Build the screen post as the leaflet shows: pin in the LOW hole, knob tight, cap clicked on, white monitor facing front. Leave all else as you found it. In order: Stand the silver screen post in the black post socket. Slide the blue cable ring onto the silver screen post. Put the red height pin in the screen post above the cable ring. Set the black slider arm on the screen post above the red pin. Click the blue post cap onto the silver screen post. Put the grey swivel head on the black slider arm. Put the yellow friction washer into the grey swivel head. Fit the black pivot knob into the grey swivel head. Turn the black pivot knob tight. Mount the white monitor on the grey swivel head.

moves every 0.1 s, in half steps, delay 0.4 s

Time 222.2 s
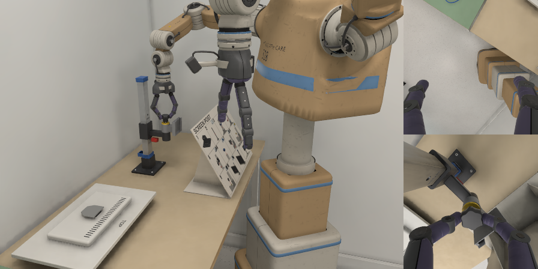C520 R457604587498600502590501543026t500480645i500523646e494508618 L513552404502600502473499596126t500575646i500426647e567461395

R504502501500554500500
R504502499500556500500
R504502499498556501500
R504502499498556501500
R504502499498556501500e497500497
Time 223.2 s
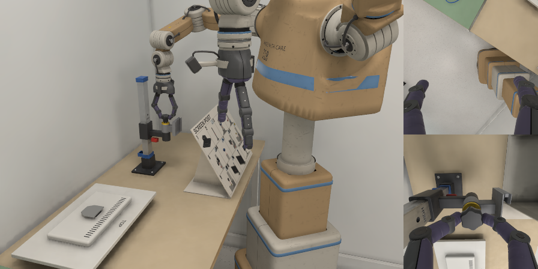C520 R458604587499600501591501458026t500480645i500523646e494510619 L513552404502600502473499596126t500575646i500426647e567461395

R504502499498556501500
R503502497498556501500
R503502497498556501500
R502502499498558501500
R502502499498558501500
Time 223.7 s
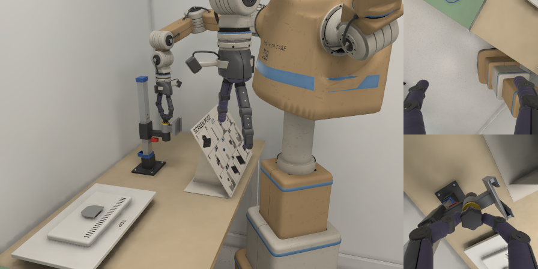C520 R458604587500600501562501422026t500480645i500523646e494512619 L513552404502600502473499596126t500575646i500426647e567461395

R501502498500554500500
R501502498500548500500
R502502499498540501500
R502502499498524501500e498496499
hold
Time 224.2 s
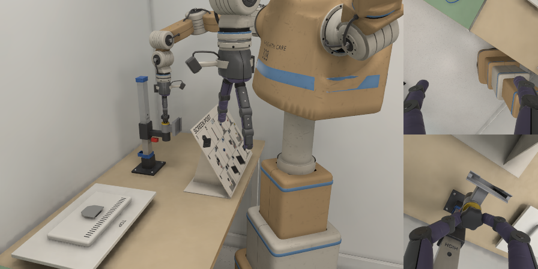C520 R459604586499600499510500400026t500480645i500523646e495514620 L513552404502600502473499596126t500575646i500426647e567461395

hold
hold
R502502499500516500500
R502502499500534500500
R502502499498548501500
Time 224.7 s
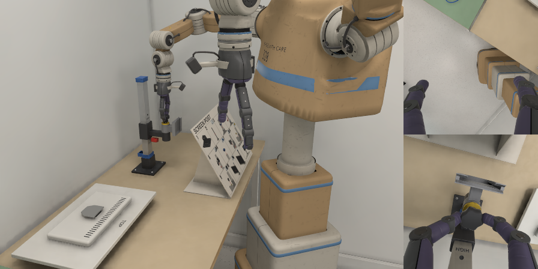C520 R459604586499600499486499401026t500480645i500523646e495514620 L513552404502600502473499596126t500575646i500426647e567461396

R500502500498560501500
R500502500498566501500
R500500500499566502500
R500500500499568502500
R500502500498568501500e494496495
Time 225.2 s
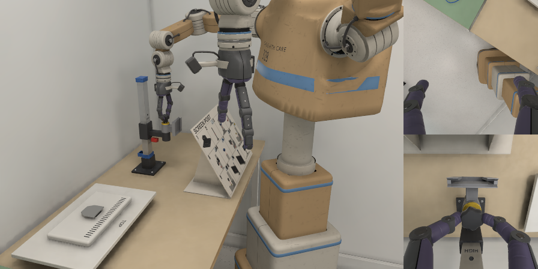C520 R459604586499600499465499406026t500480645i500523646e495514620 L513552404502600502473499596126t500575646i500426647e567461396

R500500500498566501500
R500500500498566501500
R500502500498566501500
R501502502498568501500e495502497
R500502500499566502500
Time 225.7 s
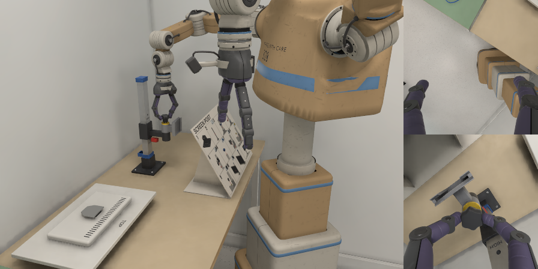C520 R458604586498600498413497450026t500480645i500523646e495515620 L513552404502600502473499596126t500575646i500426647e567461396

R500500500501566502500
R501500502500554500500
R501500502498540501500
R501500502498524501500
hold
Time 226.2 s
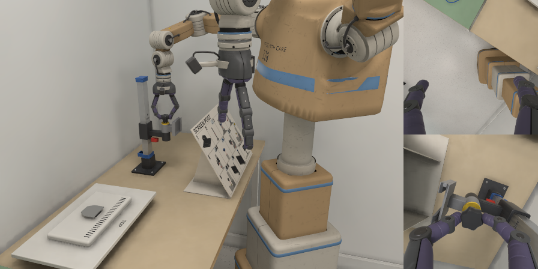C520 R458604585497600498400497503026t500480645i500523646e495516620 L513552404502600502473499596126t500575646i500426647e567461396

hold
R500498500t500524489i500464483
Rt500509497i500487496
Rt500499500i500501500
Rt500497500i500503500
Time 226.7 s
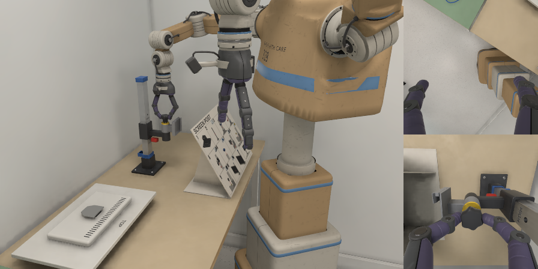C520 R458604585497600499406497534026t500480645i500523646e495517620 L513552404502600502473499596126t500575646i500426647e567461396

Rt500496500i500505500
Rt500492500i500507500
R502496499t500492500i500504500
Rt500496500
Rt500499500i500501500
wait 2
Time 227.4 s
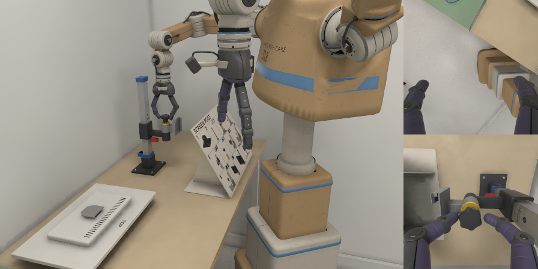C520 R457604585497600499406497534038t500473646i500528646e495517620 L513552404502600502473499596126t500575646i500426647e567461396

hold
R504496501502486501500
R504496501502466501500
R502498499502438499500
R502498499502416499500e498492494
R502496499502406499500
R504496501502402499500
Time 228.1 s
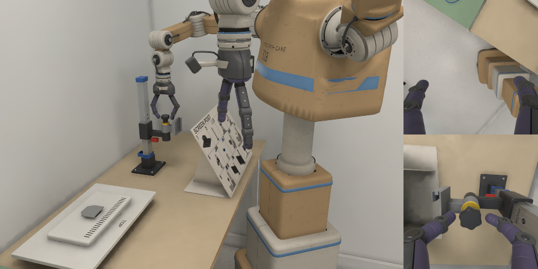C520 R458604585496600499404496526045t500469646i500530646e495517620 L513552404502600502473499596126t500575646i500426647e567461396

R504498501502404499500
R502496499502406499500e494488495
R502496499502402499500
R504496499502404499500
R504498499502404499500
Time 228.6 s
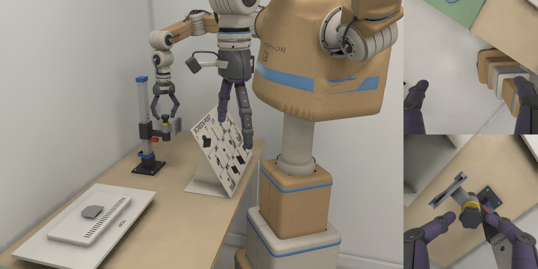C520 R458604586498600499415497448045t500469646i500530646e495515620 L513552404502600502473499596126t500575646i500426647e567461396

R502498499502402501500e495490491
R502496499502404501500
R502496499502404499500
R502498499504404499500
R502498499504404499500e493488490
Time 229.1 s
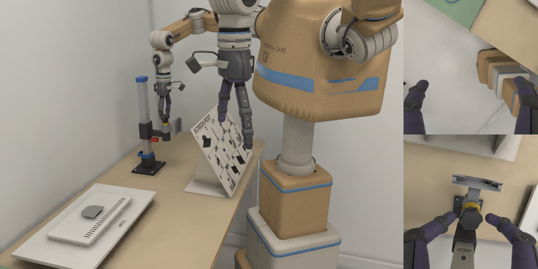C520 R459604586500600499480499402045t500469646i500530646e495513620 L513552404502600502473499596126t500575646i500426647e567462396

R502498499502402499500
R502496499502402501500
R504496501502406501500
R504496501502406499500
R504498499502404499500
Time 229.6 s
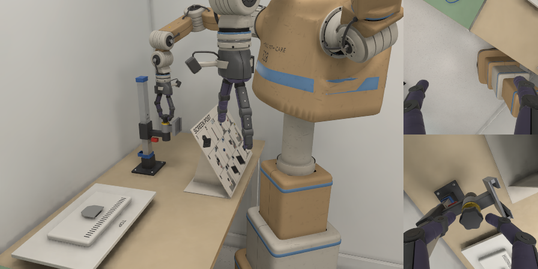C520 R458604587500600501573501431045t500469646i500530646e494510618 L513553404502600502473499596126t500575646i500426647e567462396

R502498499502406499500
R502496499502430499500
R502496499500454500500
R504498499500476500500
hold
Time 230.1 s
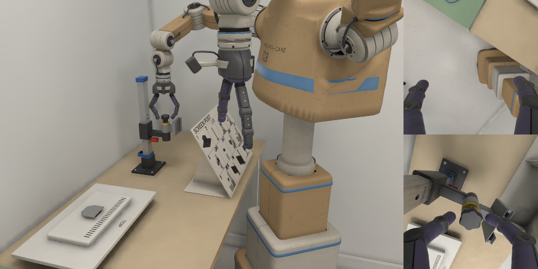C520 R458604587499600502599501515045t500469646i500530646e494508618 L513552404502600502473499596126t500575646i500426647e567462396

hold
Rt500505500i500496500
hold
Rt500505500i500496500
Rt500505500i500496500
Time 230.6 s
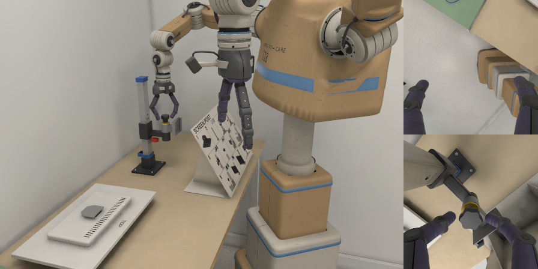C520 R458604587498600502590501544045t500469646i500530646e494507618 L513552404502600502473499596126t500575646i500426647e567462396

Rt500505500i500496500
Rt500505500i500496500
Rt500501500i500501500
Rt500512496i500483495
Rt500524489i500466484
Rt500532483i500456474
Ri500457475
Rt500531484i500457475
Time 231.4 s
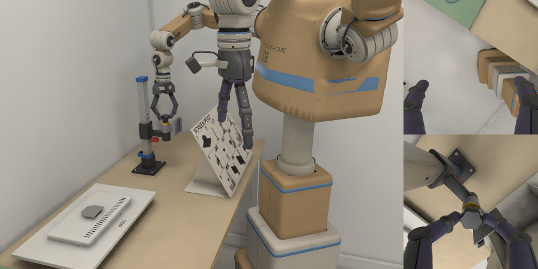C520 R457604587498600502590501544031t500477646i500525646e494507618 L513552404502600502473499596126t500575646i500426647e567462396

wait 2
R502496499501516502500
R502498499501534502500
R502500501498552501500
R502498501498568501500
R502498501498574501500
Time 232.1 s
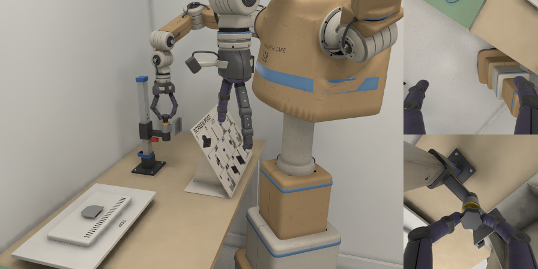C520 R457604587498600502590501544026t500479645i500522645e494507618 L513552404502600502473499596126t500575646i500426647e567462396

R502498499498574501500
R504498499498572501500
R504498499498572501500
R504498499498574501500
R504498499498574501500
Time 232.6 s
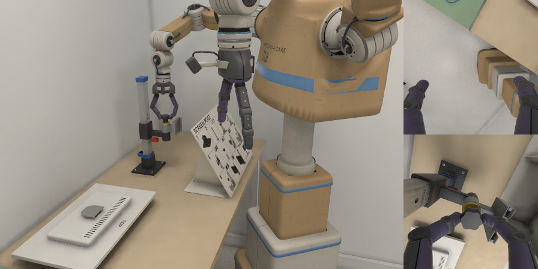C520 R458605587499600502600501494026t500479645i500522645e494510618 L513552404502600502473499596126t500575646i500426647e567462396

R504498499498574501500e497500497
R502498499498574501500
R501498498500574500500
R504498499500576500500
R504498499498574501500
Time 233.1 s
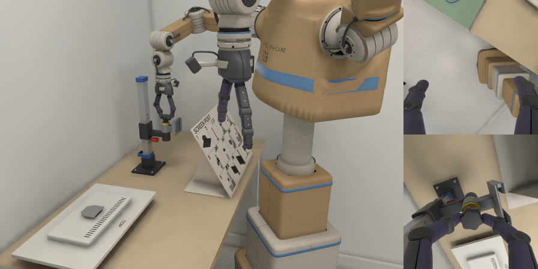C520 R458605587500600501572501431026t500479645i500522645e495512619 L513552404502600502473499596126t500575646i500426647e567462396

R502498499498572501500
R502498499498574501500
R502498499498574501500
R502498499498574501500
R502496499498574501500e498502499
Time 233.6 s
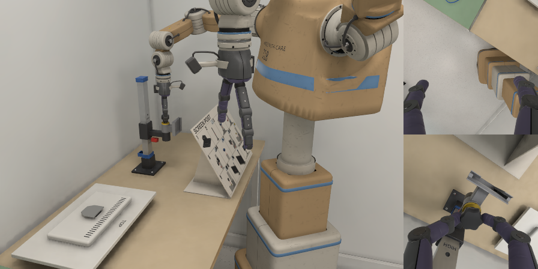C520 R459605586500600500517500401026t500479645i500522645e494513619 L513552404502600502473499596126t500575646i500426647e567461395

R502496499498574501500
R502496499498574501500
R502496499498574501500e496494493 Le494498502
R502498499498574501500
R502498499498572501500
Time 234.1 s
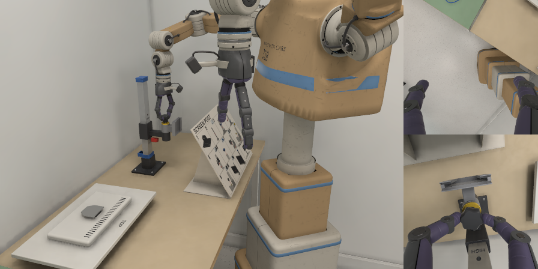C520 R459605586499600498443498418026t500479645i500522645e495515620 L513553404502600502473499596126t500575646i500426647e567461396

R502496499500574500500
R502496499500574500500e498502494
R502496499499572502500
R502496499499558502500
R504498499498540501500
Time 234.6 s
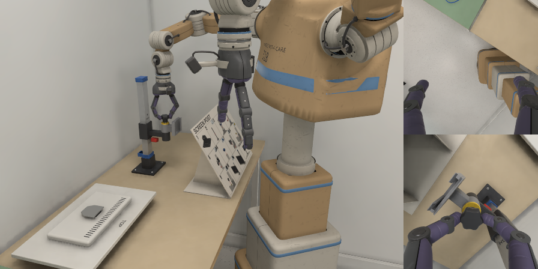C520 R458605585498600498406497467026t500479645i500522645e495516620 L513552404502600502473499596126t500575646i500426647e567461396

R504498499500520500500
R502496499500508500500
hold
hold
hold
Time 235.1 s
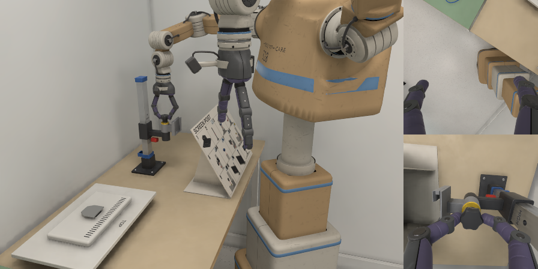C520 R457605585496600499405497531026t500479645i500522645e495517620 L513552404502600502473499596126t500575646i500426647e567461396

Rt500524490i500465483
Rt500508497i500487496
Rt500499500i500501500
Rt500497500i500503500
Rt500496500i500505500
Rt500493500i500507500
Rt500493500i500505500
R504498501t500496501i500503501
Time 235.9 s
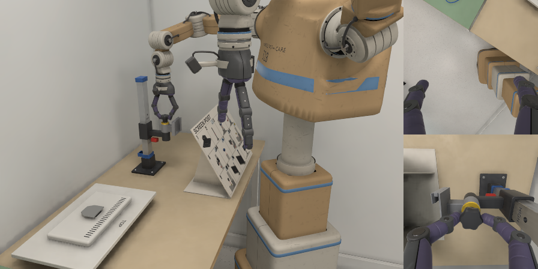C520 R457604585496600499406497535028t500478645i500523646e495517620 L513552404502600502473499596126t500575646i500426647e567461396

hold
hold
hold
hold
R502496499500484500500
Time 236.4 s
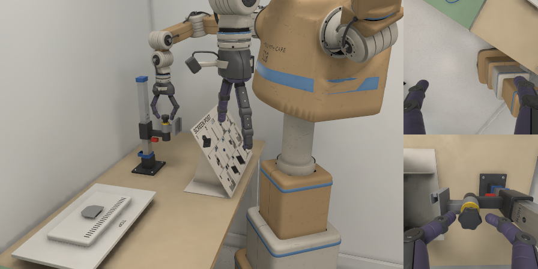C520 R457604585496600499406497535045t500469646i500530646e495517620 L513552404502600502473499596126t500575646i500426647e567461396

R502496499500464500500
R502496499502438499500e491490492
R504496499502416499500
R504496499502408501500
R504498501502402501500
R502496499502402499500
